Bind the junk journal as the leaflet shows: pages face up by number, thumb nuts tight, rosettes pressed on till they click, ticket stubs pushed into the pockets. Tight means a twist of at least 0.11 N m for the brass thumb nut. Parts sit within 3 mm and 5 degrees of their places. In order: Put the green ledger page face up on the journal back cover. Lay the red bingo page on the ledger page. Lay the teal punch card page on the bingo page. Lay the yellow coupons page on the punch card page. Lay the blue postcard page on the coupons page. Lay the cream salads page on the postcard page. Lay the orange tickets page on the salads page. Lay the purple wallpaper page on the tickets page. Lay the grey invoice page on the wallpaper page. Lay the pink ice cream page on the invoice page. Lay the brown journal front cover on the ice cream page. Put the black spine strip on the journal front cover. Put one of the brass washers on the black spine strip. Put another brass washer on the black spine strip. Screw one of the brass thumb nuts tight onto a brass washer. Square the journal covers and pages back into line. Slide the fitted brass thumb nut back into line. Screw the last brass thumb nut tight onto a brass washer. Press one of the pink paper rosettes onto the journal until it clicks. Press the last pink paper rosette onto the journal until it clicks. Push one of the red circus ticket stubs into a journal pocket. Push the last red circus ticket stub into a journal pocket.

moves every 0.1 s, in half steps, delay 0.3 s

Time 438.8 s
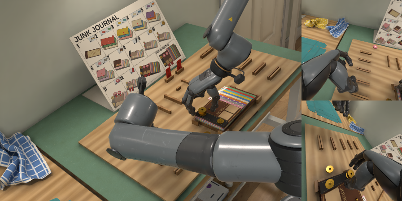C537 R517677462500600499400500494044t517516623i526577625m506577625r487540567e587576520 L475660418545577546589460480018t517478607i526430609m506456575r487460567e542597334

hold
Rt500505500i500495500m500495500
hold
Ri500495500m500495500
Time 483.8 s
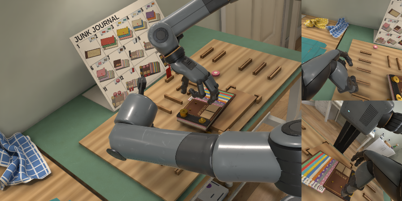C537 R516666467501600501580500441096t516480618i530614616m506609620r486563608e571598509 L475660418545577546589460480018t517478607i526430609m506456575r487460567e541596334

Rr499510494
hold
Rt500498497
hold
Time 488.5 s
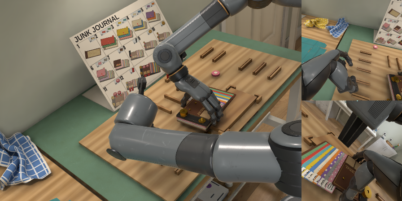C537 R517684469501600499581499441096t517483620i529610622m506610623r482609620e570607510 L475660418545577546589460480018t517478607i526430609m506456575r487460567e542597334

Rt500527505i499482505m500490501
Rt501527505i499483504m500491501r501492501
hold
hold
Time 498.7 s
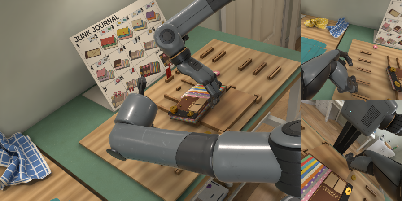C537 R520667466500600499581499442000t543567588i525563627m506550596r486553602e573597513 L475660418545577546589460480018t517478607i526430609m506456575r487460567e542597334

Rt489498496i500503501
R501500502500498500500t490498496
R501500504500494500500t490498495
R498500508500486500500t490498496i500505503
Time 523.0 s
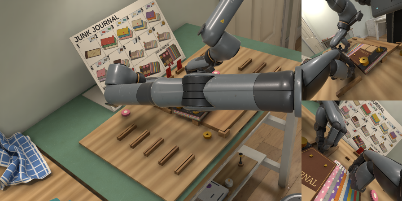C537 R517688510494600504423493564000t524544581i523547623m506543575r487540567e590579526 L493688487532593484419518444000t522445618i525432628m506457620r486457556e514629421

Ri500500501
hold
hold
R502498499
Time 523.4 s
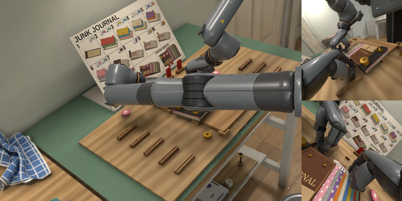C537 R517688510494600504423493564000t524544580i523547624m506543575r487540567e590579526 L493688488532593484419518444000t522445619i525432628m506457620r486457556e514629421

R501498497 Lt498496498m500498500
Lt498496498m500499500
Ri500497499
hold
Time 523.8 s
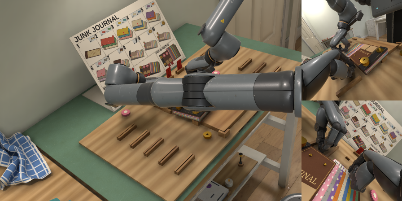C537 R517688509494600504423493564000t524543581i524550625m506543575r487540567e590578526 L493688488532593484419518444000t520444618i525437627m506457620r486457556e514630421

Lt499495498
hold
hold
Ri500496499 Lt500496498i499513495m500498501
Lr500500501
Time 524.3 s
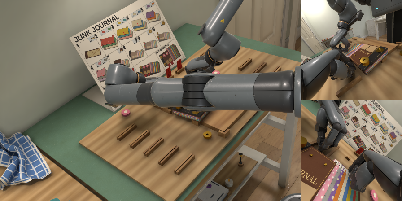C537 R517688509494600504423493564000t524543581i524550625m506543575r487540567e590578526 L493688487532593484419518444000t518446619i524443626m506457620r486457556e514630421

Ri500496498 Lt499496498m500498501r500501501
Ri500496499 Lt498494497i498523493m500499500
Lt498493497i498523493
Ri500499500
Ri500498499 Lt498494497r500499499
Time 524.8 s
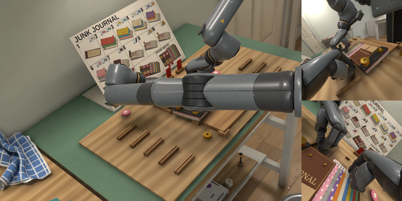C537 R517688509494600504423493564000t524544581i523547623m506543575r487540567e590578526 L493688488532593484419518444000t521446619i525433628m506457620r486457557e514630421

Ri500498499 Lt497497498i498518494m500498501
R502500499i500499500 L502500499t497500500i498521494m500497502r500500501
R503498498i500499500 L503498498t498496498i498524493m500499501
R505498497 L505498497t498494497i498525492m500499500
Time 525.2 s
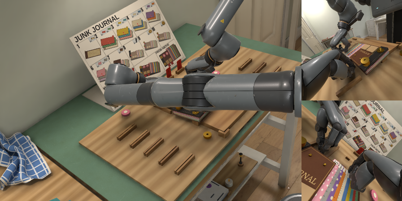C537 R517688509494600504423493564000t524544581i523547624m506543575r487540567e590578526 L493688487532593484419518444000t521445619i525434628m506457620r486457557e514630421

R504500495i500499500 L504498495t497495498i498524493r500500499
R504500495 L504500495m500498501r500500499
R504500495 L504500495t498493497i498523493m500500501
R505498497 L504498495t498496498i498521493m500499501
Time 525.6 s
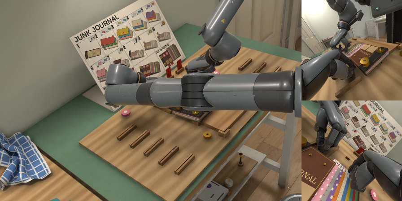C537 R517688509494600504423493564000t524544580i524550625m506543575r487540567e590578526 L494688487532593484419518444000t521446619i525436627m506457620r487458558e513628419

R505498497 L505498497t497501501i498520495m500496502r500500501
R504498495 L505498497t497502501i498521494
R504500495i500497499 L504500495t497501500i498522494m500497501r500501502
R505500494 L504500495t497503501i498519495m500496501
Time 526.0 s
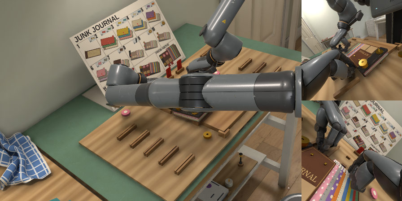C537 R518688508494600504423493564000t524543581i524550625m506543575r487540567e590578526 L495687486532593484419518444000t522445619i525432628m506457621r486458557e512626417

R507498495 L507500495t497499499i498520494m500498500
R505498497 L505498497t498495498i498520494m500500499
R505498497 L505498497t500492497m500502499r500499499
R505500497 L505498497t501490496i499512495m500503499
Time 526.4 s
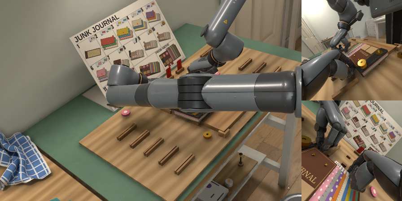C537 R519687507494600504423493564000t524544581i524549624m506543575r487540567e591577525 L495687485532593484419518444000t520448620i525437627m506455622r487458559e511625415

R503498498 L504498495t502495498i499509497m500501500
R504498495 L504498495t502500500i500504498m500499501
R504498495 L505498497i500503499r500500501
R505498497 L507498495t502501500r500501501
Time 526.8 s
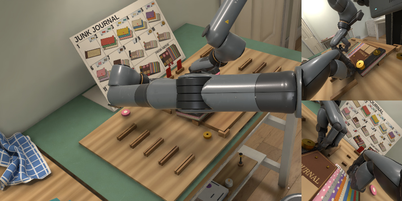C537 R520687506494600504423493564000t524544581i524548624m506543575r487540567e591577525 L496687484532593484419518444000t516445619i524451623m506455621r487458558e510624413

R505498497 L505498497t502498499i500504499m500501500
R505500497 L506498498i500505499m500502500
R505498497 L505496497r500500499
R503498498 L505496497t502500500i500503499m500500501
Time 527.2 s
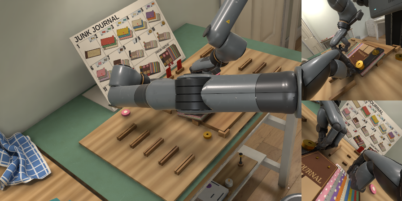C537 R521687505494600504423493564000t524544581i524548624m506543575r487540567e591576525 L497687483532593484419518444000t516445619i524451623m506454621r487458559e510623412

R503498498 L505496497t502504502i500501500m500498502r500499500
R503498498 L505496497r500500501
R503496498 L505496497
R504496495 L505496497t501507502i500501500m500497502r500501502
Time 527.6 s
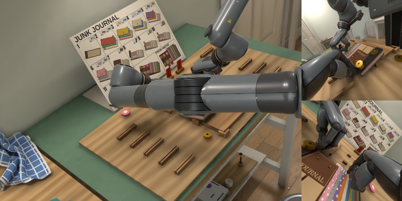C537 R522686505494600504423493564000t524544581i524548624m506543575r487540567e591576525 L498686483532593484419518444000t516444619i524452623m506455621r487458558e509622410

R504496495 L505496497t501508502i500501500m500496502r500501503
R505496497 L505496497t501506502r500501504
R505496497 L505498497t502500499i500503498m500500501r500500502
R505498497 L505498497t502495498i500506497m500502499r500499500
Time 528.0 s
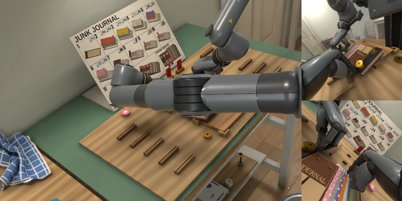C537 R522686504494600504423493564000t524544581i524548624m506543575r487540567e592575525 L499685482532593484419518444000t516448621i524450624m506454622r487459560e509621409

R503498498e498494494 L504498495r500499498
R503496498 L504498495t503489495i499510496m500507496r500500497
L505498497r500500497
R503498498 Lm500505498
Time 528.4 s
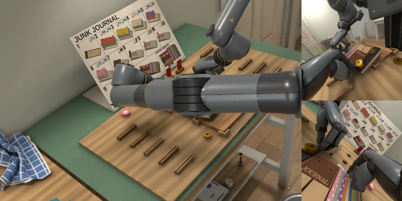C537 R523685503494600504423493564000t524544581i524548624m506543575r487540567e592574524 L500685481532593484419518444000t516450621i524448624m506451623r487459562e508620407

Lr500499498
L502500499r500499498
Lt502498499i500503499m500499500
Lt503497499m500501500
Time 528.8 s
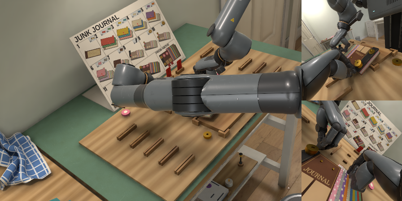C537 R524685503494600504423493564000t524544581i523547624m506543575r487540567e592574524 L500685481532593484419518444000t516444618i523454622m506456621r487458559e508619407

Lt503497499i500504499
hold
Lt502502501i500502500m500500501
Lt502504502i500501500m500498501r500500501
Lt502505502r500501502
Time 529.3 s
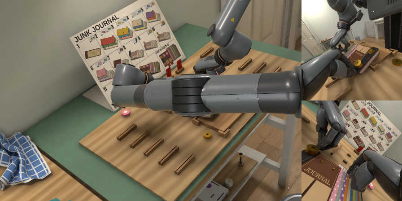C537 R524685503494600504423493564000t524544581i524548624m506543575r487540567e592574524 L500685481532593484419518444000t516443618i523453623m506456621r486458557e508619406

Lt502505502i500501500
Lt502502500i500502499
Lt502499500i500503499m500500501
hold
Lt502496498i500505498m500501500
Lt502502500i500502499m500499501
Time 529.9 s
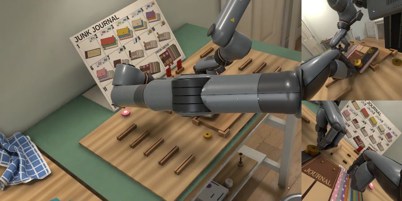C537 R524685503494600504423493564000t524544581i524548624m506543575r487540567e592574524 L500685481532593484419518444000t516447620i524451624m506454621r487458559e508619406

Lt502503501r500500501
L500498500t502499499i500503499m500500501
Lt502496499i500504499m500501500r500500499
Lt502497499i500503499m500499500
Lt502500500i500501500m500498501
Lt502504502i500499500m500496502r500500501
Lt502502501i500501500m500497502
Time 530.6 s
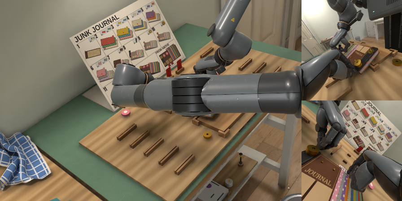C537 R524685503494600504423493564000t524544581i523547624m506543575r487540567e592574524 L500684481532593484419518444000t516446620i524453623m506456621r487458559e508619406

Lt502501500i500501499m500498501
Lt502502501i500501500
Lt502501501r500500501
Lt502497499i500503499m500499501r500500501
Lt502502501i500501500m500497502r500500499
Lt502504501i500500499r500501500
L500500500r500500501
R498500501 L498500501t502502501
R497498502 L497498502t502494498i500504498m500501500r500499500
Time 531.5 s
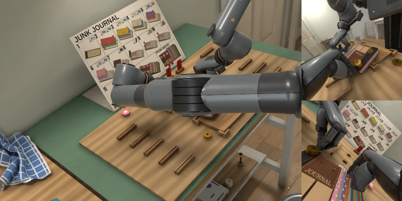C537 R524685503494600504423493564000t524544581i523547624m506543575r487540567e592574524 L500684481532593484419518444000t516447620i524452624m506456621r487458560e508619406

R496498505 L496496505t503493497i500505498r500500499
R494498509 L495492506t502499499i500502499m500498500r500501500
R495498513 L495488506501502502500t501508502i500497501m500493502r500501504
R496498515 L498484504501506502500t501519504i501488502m500485504r500501506
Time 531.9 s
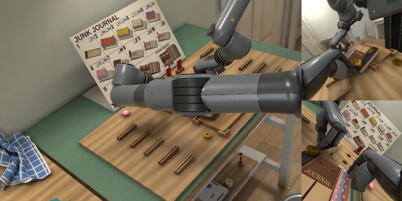C537 R523684503494600504423493564000t524544581i523547624m506543575r487540567e592574524 L500684481532593484419518444000t516446620i524452623m506456621r487458561e508620407

R497500514 L501480502501508504500t501515504i501493502m500489504
R499500516 L500476500501508504500t501520505i501487502m500484505r500500503
R499500516 L500474500501510504500t501517506i501490503m500487506
R497500514 L503476498501510504500t501522505i501485503m500482506
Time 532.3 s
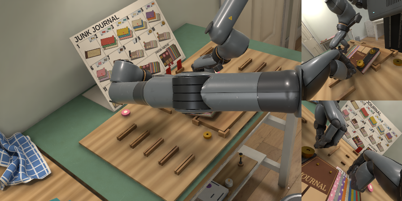C537 R522684506494600504423493564000t524544581i523547624m506543575r487540567e593574526 L499681482531594484418518446000t516448618i524452622m506455619r487460565e509618409

R496502512 L505478497501510504500t501519505i501489503m500487506
R498500508 L510482493501510504500t501524506i501484504m500481507
R501500504 L516484491501510504500t501515504i501493502m500494502
L518488488501510504500t500510501i501493500m500493500e499474491
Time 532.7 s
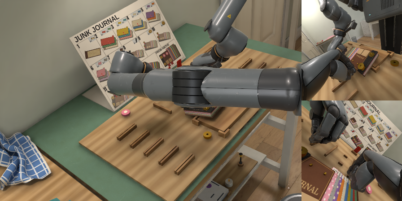C537 R522684509494600504423493564000t524544581i523547624m506543575r487540567e594575527 L499676482526595483413515452000t516450618i524449621m506449620r487460567e509614409

L520492486501510504500t500503501i500498500m500498500
L518494488499510503500t500507500i501493500m500493500
L515494490499508503500t500502500i500498500m500498500
L510496493501506502500t500507500i501493500m500493500
